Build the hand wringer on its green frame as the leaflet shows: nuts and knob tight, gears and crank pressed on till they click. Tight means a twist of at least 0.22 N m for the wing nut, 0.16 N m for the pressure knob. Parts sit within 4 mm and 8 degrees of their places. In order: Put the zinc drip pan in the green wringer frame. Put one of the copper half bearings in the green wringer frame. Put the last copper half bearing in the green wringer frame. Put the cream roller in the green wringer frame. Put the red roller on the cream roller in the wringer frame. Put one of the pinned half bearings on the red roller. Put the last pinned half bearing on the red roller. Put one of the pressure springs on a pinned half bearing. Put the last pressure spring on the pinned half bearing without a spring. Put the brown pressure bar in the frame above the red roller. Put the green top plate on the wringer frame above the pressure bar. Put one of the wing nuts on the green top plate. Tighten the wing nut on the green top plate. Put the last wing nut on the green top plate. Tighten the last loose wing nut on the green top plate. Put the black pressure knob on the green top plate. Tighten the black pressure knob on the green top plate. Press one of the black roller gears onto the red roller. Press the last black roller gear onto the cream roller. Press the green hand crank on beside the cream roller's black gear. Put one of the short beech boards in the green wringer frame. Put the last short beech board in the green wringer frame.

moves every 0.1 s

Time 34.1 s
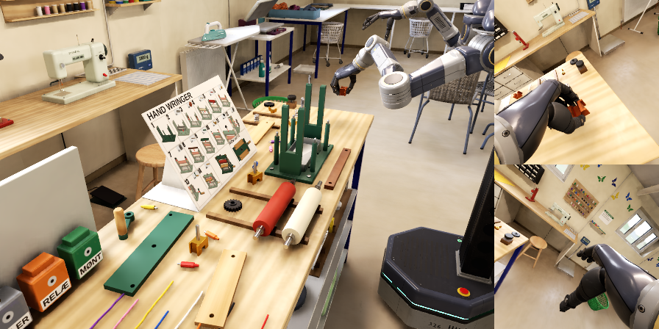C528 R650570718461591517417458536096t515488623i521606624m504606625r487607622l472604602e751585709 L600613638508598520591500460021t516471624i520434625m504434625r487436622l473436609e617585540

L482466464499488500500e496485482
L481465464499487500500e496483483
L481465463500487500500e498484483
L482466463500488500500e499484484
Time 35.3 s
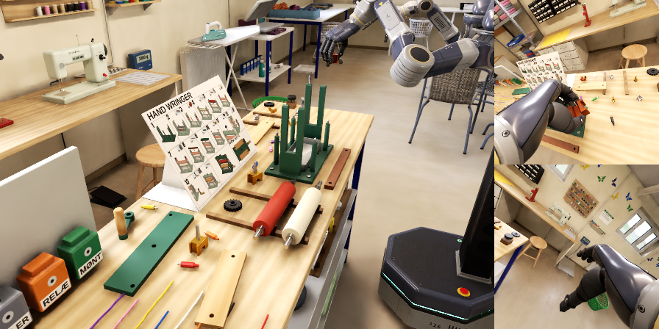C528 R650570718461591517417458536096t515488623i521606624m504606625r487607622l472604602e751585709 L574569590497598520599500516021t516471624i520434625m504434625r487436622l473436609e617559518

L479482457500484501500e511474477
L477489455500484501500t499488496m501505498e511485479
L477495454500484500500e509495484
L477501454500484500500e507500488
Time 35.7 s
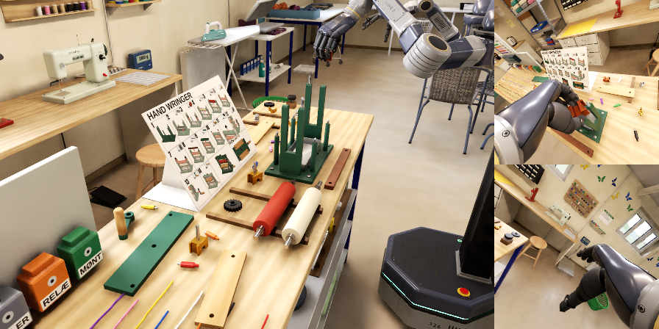C528 R650570718461591517417458536096t515488623i521606624m504606625r487607622l472604602e751585709 L564564570492598519592500540021t515471624i520434625m504434625r487436622l473436609e622552509

L477505455499484501500e508502487
L477506455499484501500e507502489
L477505454500484501500e506501491
L477505454500484500500e505500493
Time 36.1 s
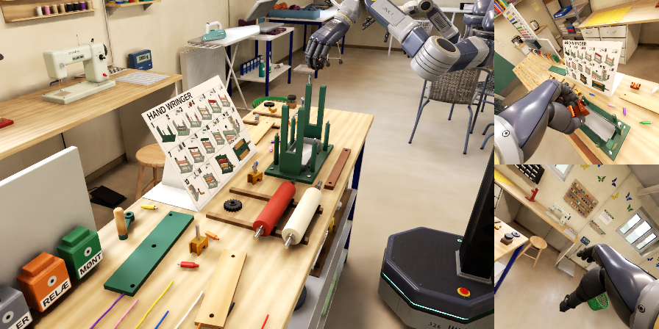C528 R650570718461591517417458536096t515488623i521606624m504606625r487607622l472604602e751585709 L553567550487598516579501561021t515471624i520434625m504434625r487436622l473436609e625553504

L477505455499484500500e502499498
L477505456499484501500e500499500
L477505456500484501500e498497502
L478505455500484501500
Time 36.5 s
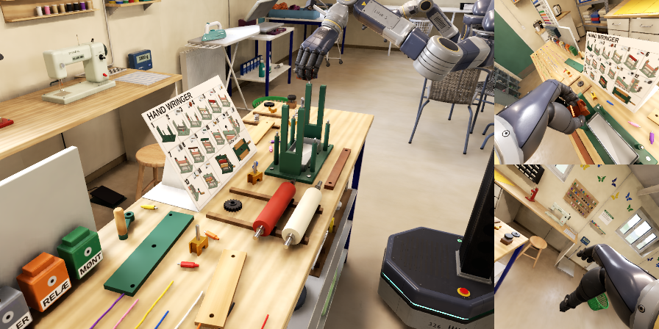C528 R650570718461591517417458536096t515488623i521606624m504606625r487607622l472604602e751585709 L542570530484598512562501579021t515471624i520434625m504434625r487436622l473436609e626552503

L480507458499485501500
L483509466499487500500
L488509477500491500500
L495508490500496501500
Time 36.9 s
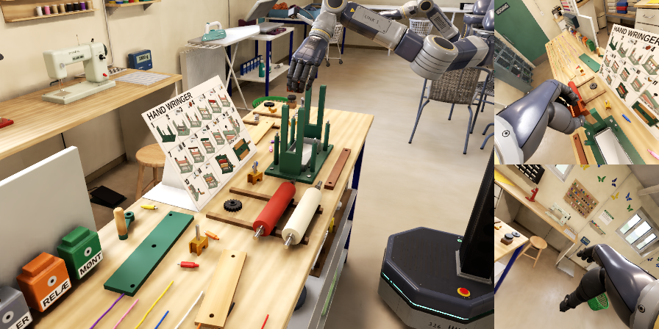C528 R650570718461591517417458536096t515488623i521606624m504606625r487607622l472604602e751585708 L534574514482598509546500589021t515471624i520434625m504434625r487436622l473436609e624552505

L500505499
hold
hold
L502499500
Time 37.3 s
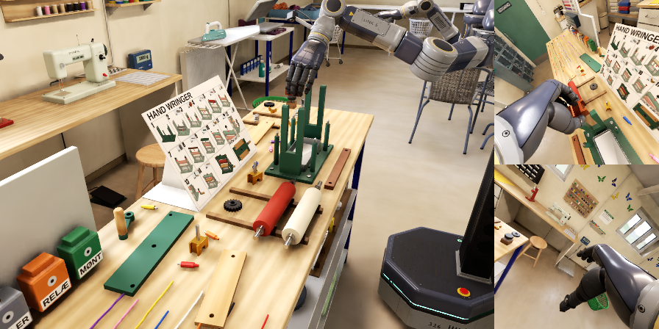C528 R650570718461591517417458536096t515488623i521606624m504606625r487607622l472604602e751585708 L533576514481598508545501589021t515471624i520434625m504434625r487436622l473436609e624554505

hold
L502500500499499500500
L503502500499498499500
L503503500499498498500t501488497r500501500
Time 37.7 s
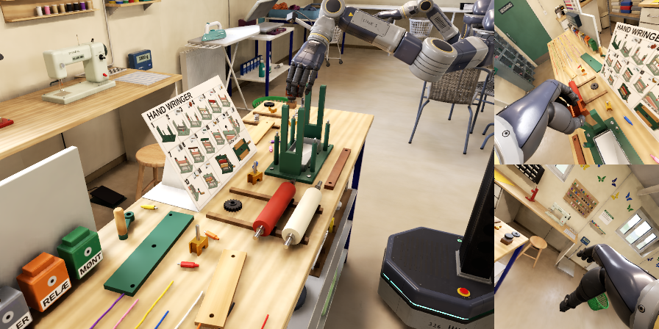C528 R650570718461591517417458536096t515488623i521606624m504606625r487607622l472604602e751585708 L534577514482598507544502590021t515471624i520434625m504434625r487436622l473436609e624554505

L502502500
L502501500
L502502500
L502502499
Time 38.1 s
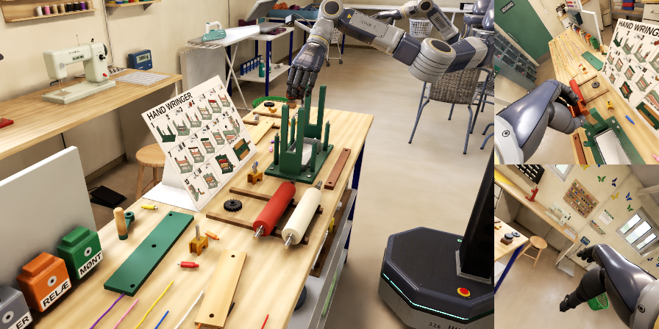C528 R650570718461591517417458536096t515488623i521606624m504606625r487607622l472604602e751585708 L534578514483598506543502590021t515471624i520434625m504434625r487436622l473436609e623554506

L501502500
L501502500
L501502500
L502501500
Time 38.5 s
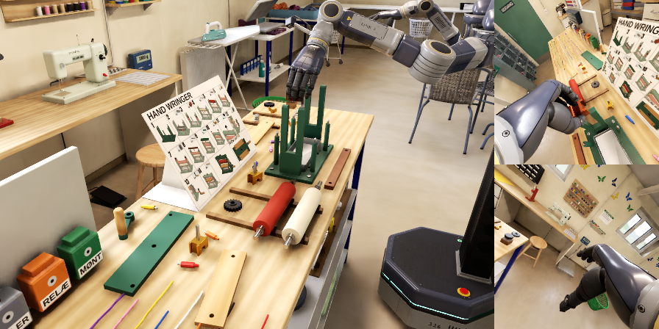C528 R650570718461591517417458536096t515488623i521606624m504606625r487607622l472604602e751585708 L534580514483598506543502590021t515471624i520434625m504434625r487436622l473436609e623555506

L502501500
L502502499e500498500
L501502499
L501501500
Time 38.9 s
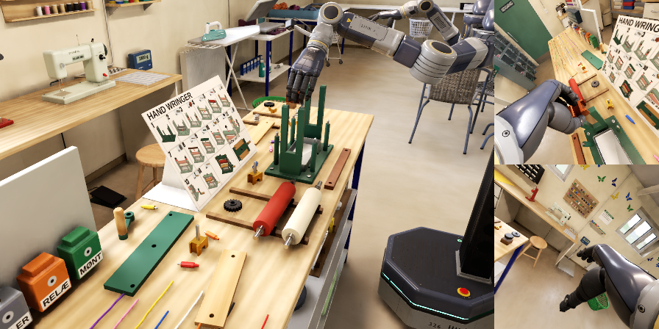C528 R650570718461591517417458536096t515488623i521606624m504606625r487607622l472604602e751585709 L534581513483598506543502590021t515471624i520434625m504434625r487436622l473436609e624555505

L502502500
L502502500
L501501500
L501501500
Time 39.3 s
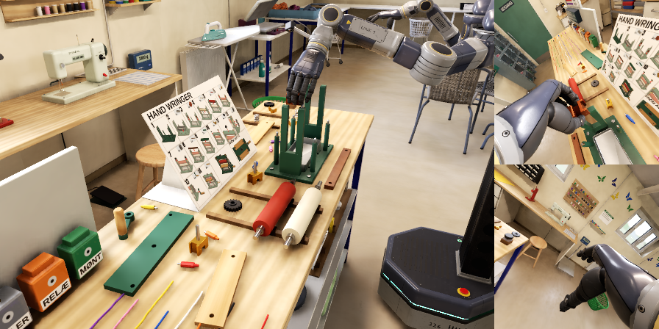C528 R650570718461591517417458536096t515488623i521606624m504606625r487607622l472604602e751585709 L534582513483598506543502590021t515471624i520434625m504434625r487436622l473436609e624556505

L502501500
L502502500
L501502500
L501501500
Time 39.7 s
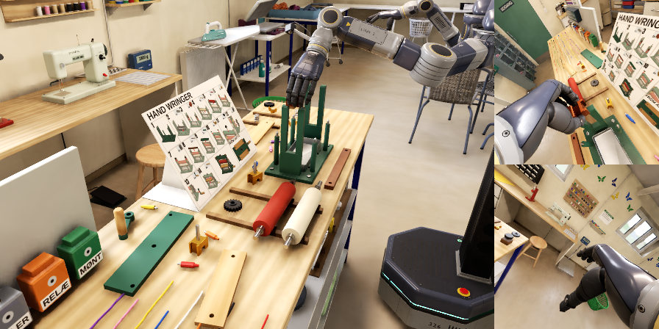C528 R650570718461591517417458536096t515488623i521606624m504606625r487607622l472604602e751585709 L534584513483598506543502590021t515471624i520434625m504434625r487436622l473436609e624557505

hold
hold
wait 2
L502498501
L503498501
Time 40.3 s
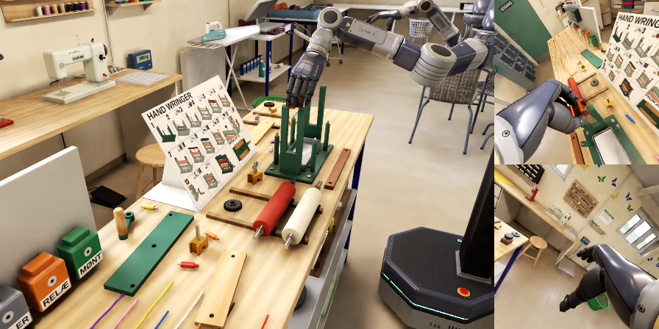C528 R650570718461591517417458536096t515488623i521606624m504606625r487607622l472604602e751585709 L534584514483598506543502590021t515471624i520434625m504434625r487436622l473436609e624557505

hold
L502499500
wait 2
L501500500
L501502500
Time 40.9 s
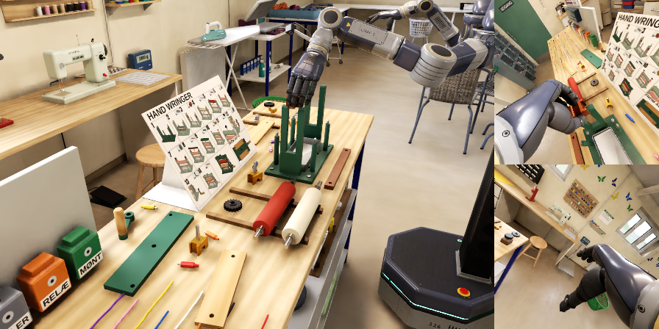C528 R650570718461591517417458536096t515488623i521606624m504606625r487607622l472604602e751585709 L534584514483598506543502590021t515471624i520434625m504434625r487436622l473436609e624557505

L501503499
L501503499
hold
L501499500
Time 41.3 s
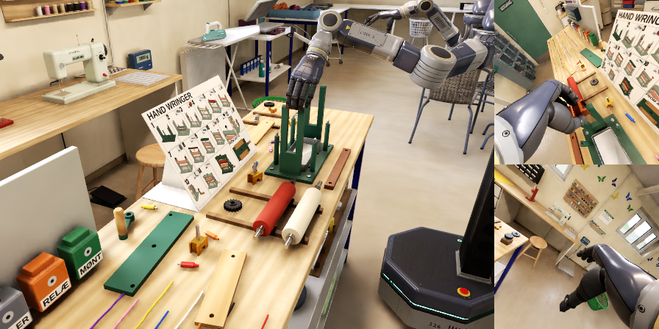C528 R650570718461591517417458536096t515488623i521606624m504606625r487607622l472604602e751585709 L534586514483598506543502590021t515471624i520434625m504434625r487436622l473436609e624558505

hold
hold
L501507500
L501516500
L501518499502500503500
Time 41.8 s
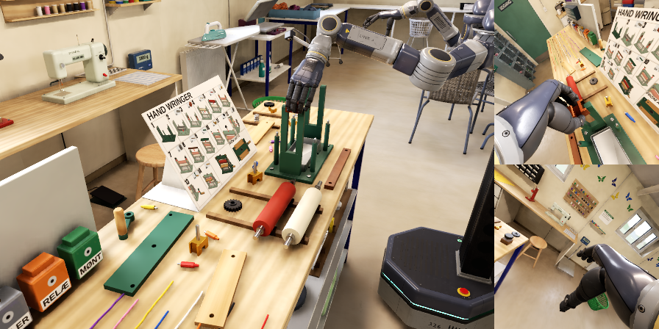C528 R650570718461591517417458536096t515488623i521606624m504606625r487607622l472604602e751585709 L534590514483598506543502590021t515471624i520434625m505434625r487436622l473436609e624561505

L502516499504501506500
L503510499505501511500t502488497m499505498e515516483
L504504499507500515500e518518481
L504501499508500516500e520520482
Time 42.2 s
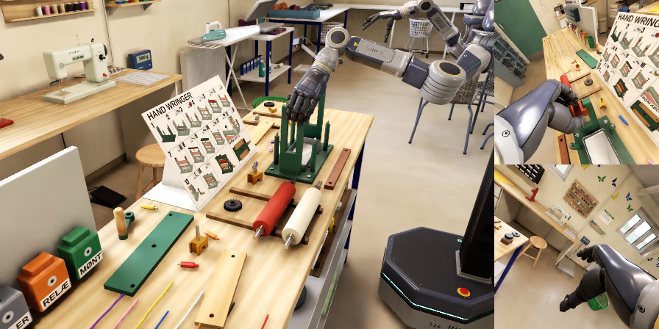C528 R650570718461591517417458536096t515488623i521606624m504606625r487607622l472604602e751585709 L534595513468594514543502590021t515471624i520434625m503435625r487436622l473436609e631568498

L504501499508500516500
L504502499508500516500
L504503499508501516500
L503505499508501515500
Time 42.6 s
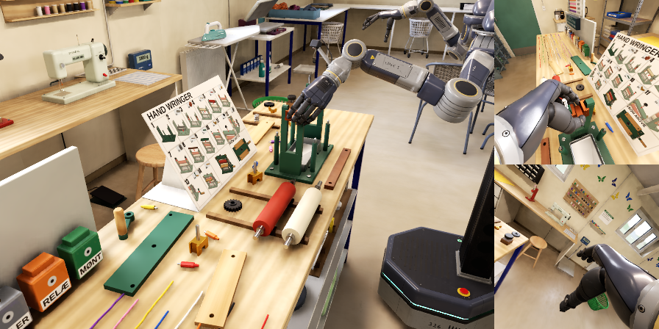C528 R650570718461591517417458536096t515488623i521606624m504606625r487607622l472604602e751585709 L534595513446581524543502590021t516471624i520434625m503435624r487436622l473436609e641579491

L503508500507500513500e519523496
L502519500504500508500e515520499
L501530500e510519503
L501535501e507519506
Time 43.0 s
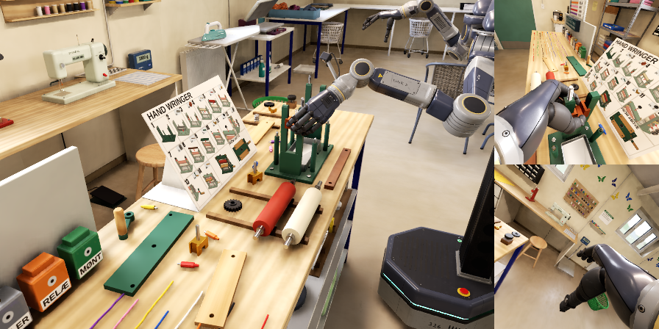C528 R650570718461591517417458536096t515488623i521606624m504606625r487607622l472604602e751585709 L534603513437572530543501590021t516471624i520434625m503435624r487436622l473436609e648589491

L501535501e507517506
L501532500e506515506
L501529500e505513506
L501520500e503509504
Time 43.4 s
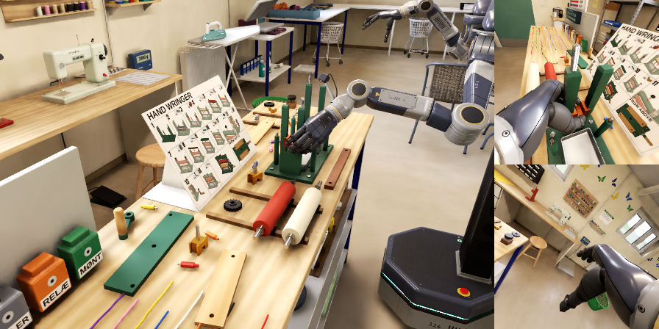C528 R650570718461591517417458536096t515488623i521606624m504606625r487607622l472604602e751585709 L534618513437572530543501590021t516471624i520434625m503435624r487436622l473436609e651596494

L501511499t500488497i501506499m501504499r500502500e501505502
L501504499e500502501
Le500500501
L501499500
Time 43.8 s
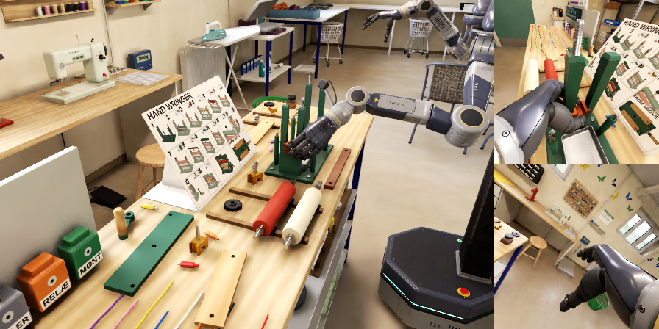C528 R650570718461591517417458536096t515488623i521606624m504606625r487607622l472604602e751585709 L534622513437572529543501590021t515471624i521434625m504435624r487436622l473436609e651597494

hold
hold
hold
hold
L500499500
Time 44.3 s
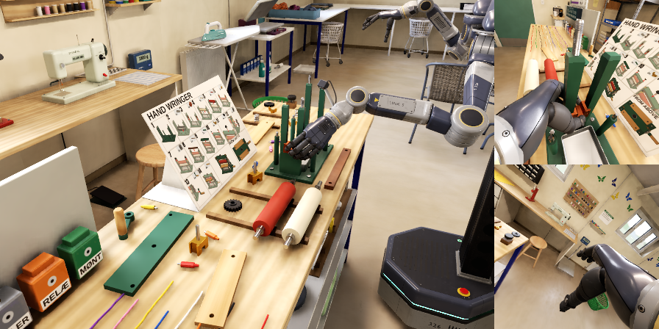C528 R650570718461591517417458536096t515488623i521606624m504606625r487607622l472604602e751585709 L534622513437572529543501590021t515471624i522434625m504435624r487436622l473436609e651597494

Lr501503499
hold
hold
R482513497497501498500t500508501i500492501m500492500r500492500l500494503 Lt500494498i500503499m500502499r500501500
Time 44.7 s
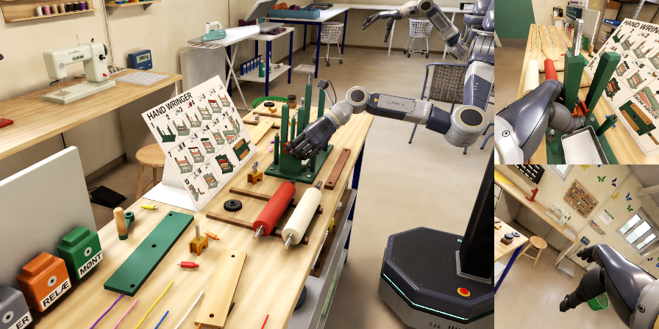C528 R649570718462591517417458537096t515488623i521605624m504606625r487606622l472604602e751585709 L534622513437572529543501590022t515471624i522434625m504435624r488437622l473436609e651597494

R464527494494502496500t500511501i500488501m500488500r500488500l500491505 Lt500499500i500499500m500499500r499500500
R457533493494503496500t500512501i500487501m500488500r500488500 Lt500501500i500498500m500498500r500498500l500498500
R457532493494503496500t500512500i500489500m500488500r500488500l501494503e465502505 L501497499t500502500i500497500m500497500r500497500l500497500
R458532492494503496500t500512500i500489500m500488500r500488500l501491503e464501504 L506485497t500503500i500496500m500496500r500495500l500495500
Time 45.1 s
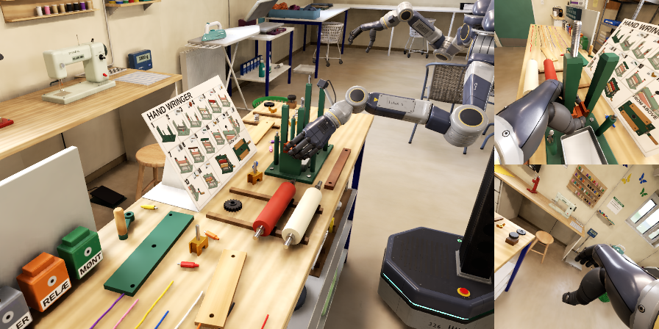C528 R630585715469595509416468544070t515504624i521588626m504590625r488590622l472594607e736586712 L534621513437572529543501590027t515474624i522432625m504432624r487434623l473434609e651597494

R459531492494503496500t500512500i500490500m500488500r500488500l501490502e462502501 L510471495t500509500i500493500m500492500r500490499l500488500
R459532492494502496500t500502500i500501500m500499500r500494500l500492501e462503498 L509460496i500494500r500490499
R458532493494502496500t500512499i500495499m500498499r500495500l499495499e461503496 L505453498m500496501
R457532493494503496500t500501500i500497500m500496500r500497500l499505498e461502494 L503449500500500500500t500502500
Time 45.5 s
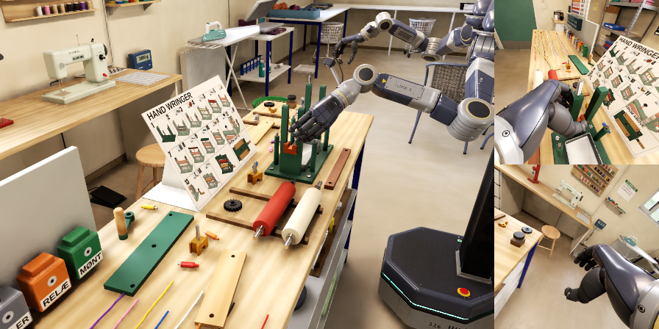C528 R611600711476597500415479549052t515515624i521582625m504583625r488580622l473581611e719587711 L537602511437572529543501590041t515482624i522425625m504425625r487424622l473423609e651590490

R457532493494503496500t500504500i500495500m500495500r500497500l499498498e461500492 L501448501l500499500
R458532493494503497500i500497500m500495500r500498500l500499499e461500489 L501447500
R458532493494503497500t501514498i500493499m500498499l500496500e460500486 L502448500499502500500
R458531493494503496500t500501500i500498500m500498500e459496484 L502455501495507501500
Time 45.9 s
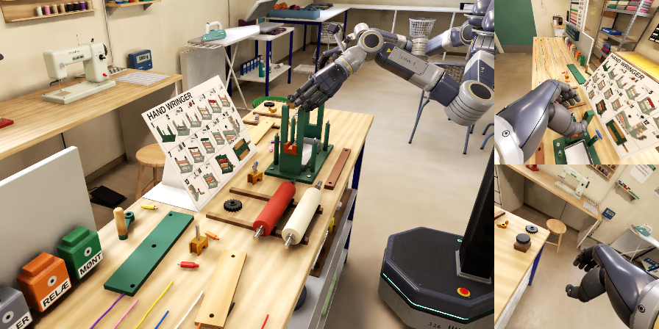C528 R592615707483598492416490554040t516522624i521575625m504578625r488578622l473581609e702587706 L537579512437572530545503589042t515482624i522425625m504425625r487424622l473422609e646578487

R458531494494503496500 L503465501491512502500i499500500
R458531494493503497500m500500501 L507476505490514502500
R461529494494503497500i500501500 L512486511489515502500
R477517496 L517492516489515502500r500501500e513496491
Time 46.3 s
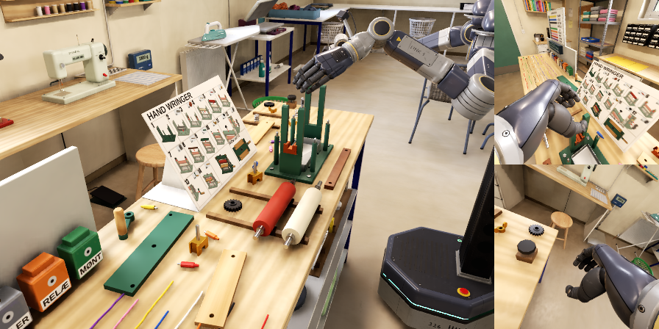C528 R574628704489598483418501558045t515517624i521577625m504578625r488578622l473580609e683584696 L540571515442575531563518575042t515482624i521425625m504425625r487424622l473422609e648573484

R494505499499501501500 L520496520490515501500
L523496523490515501500
L524496524489515502500
R501499500500500500500 L524499524489515502500e510498495
